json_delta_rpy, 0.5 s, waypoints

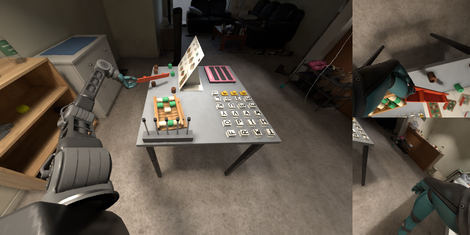R 433 -365 162, 0 0 -100, 100 0 0, 96, tips 15 -12 123, 21 106 124, 4 106 125, -13 107 122. L 294 849 101, 99 -10 -11, 12 13 98, 0, tips 13 -40 124, 17 -53 125, 6 -45 63, -11 -44 55. Base. Head 63 49. Camera 195 70 557, 30 59 -75, 89 -45 0

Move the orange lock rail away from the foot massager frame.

{"right": {"position": {"x": 0.0, "y": 0.1, "z": -0.1}}, "left": {"position": {"x": -1.8, "y": -5.6, "z": -34.7}, "rotation": {"roll": 7.5, "pitch": 0.8, "yaw": -9.3}, "thumb": {"thumb_x": 10.0, "thumb_y": -36.0, "thumb_z": -21.0}, "index": {"index_x": 7.0, "index_y": 32.1, "index_z": -19.6}, "middle": {"middle_x": -0.1, "middle_y": 0.5, "middle_z": 0.2}, "ring": {"ring_x": 0.5, "ring_y": 0.6, "ring_z": 0.3}}, "head": {"pan": -0.1, "tilt": 0.0}}
